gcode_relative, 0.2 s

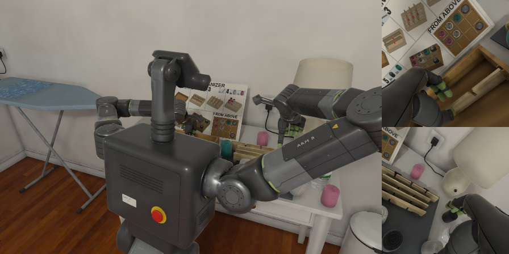R 438 -240 233, 0 0 -100, 100 0 0, 96, tips 15 -12 123, 21 106 124, 4 106 125, -13 107 122, -28 104 102. L 506 209 78, 0 9 -100, -99 -10 -1, 19, tips 15 -30 125, 23 -63 126, 7 -63 125, -10 -40 66, -21 -39 60. Camera -417 -391 738, 74 47 -48, 52 -85 -4

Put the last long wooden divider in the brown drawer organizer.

T1 G91 G1 X-0.4 Y0.2 Z0.2
T2 G91 G1 X2.5 Y-8.2 Z17.8 A-0.7 B0.2 C0.6 S18.8
